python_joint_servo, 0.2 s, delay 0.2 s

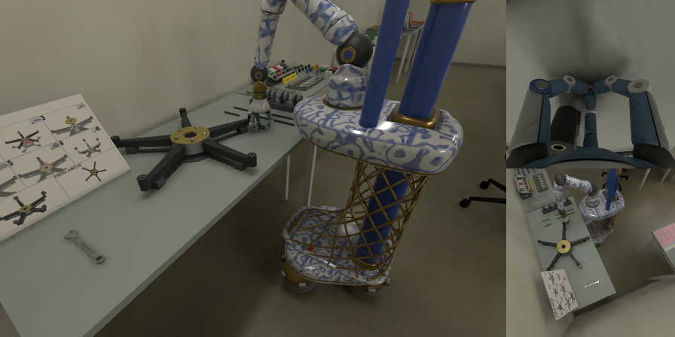R joints 3 46 8 124 -29 12 -108, 421 26 784, 0 0 -100, -74 67 0, 9, tips 0 -13 132, 10 6 132, -11 6 132. Torso joints 577. Base. Camera -193 917 1296, 50 -66 -56, -81 -58 -3
arm.servo_j([0.050, 0.800, 0.136, 2.161, -0.498, 0.210, -1.877])
arm.gripper.move(0.009)
arm.move_thumb(0.000, -0.013, 0.132)
arm.move_index(0.010, 0.006, 0.132)
arm.move_middle(-0.011, 0.006, 0.132)
torso.move(0.577)
base.move(0.000, 0.000, 0.000)

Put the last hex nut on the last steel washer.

arm.servo_j([0.206, 0.616, 0.327, 2.206, -0.518, 0.389, -2.061])
arm.gripper.move(0.000)
arm.move_thumb(0.000, -0.010, 0.130)
arm.move_index(0.006, 0.003, 0.129)
arm.move_middle(-0.006, 0.004, 0.129)
